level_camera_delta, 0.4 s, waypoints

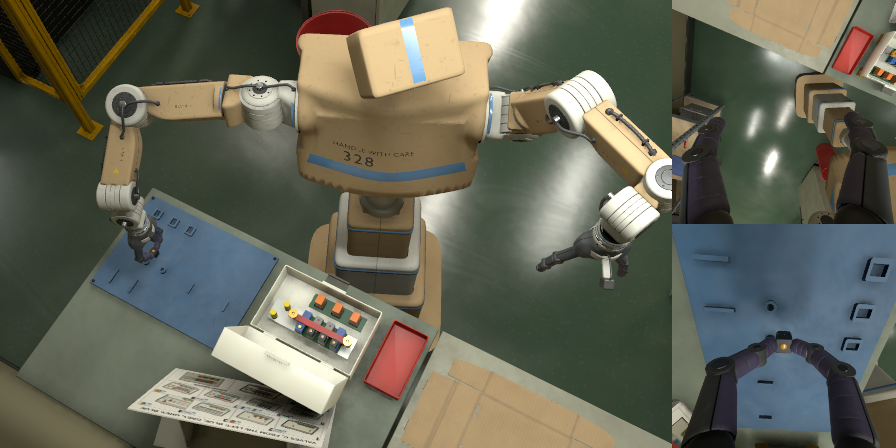R -508 1647 708, 0 100 -1, 45 1 89, 12, tips 0 -15 145, 0 14 146. L 447 1201 472, 0 100 0, -100 0 8, 126, tips 0 75 146, 0 -74 147. Base. Camera 1718, -1 90 43, 100 1 0

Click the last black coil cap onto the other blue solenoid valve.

R595468447501501499488t500513494i500479490 L500500499500500500500 B500500500
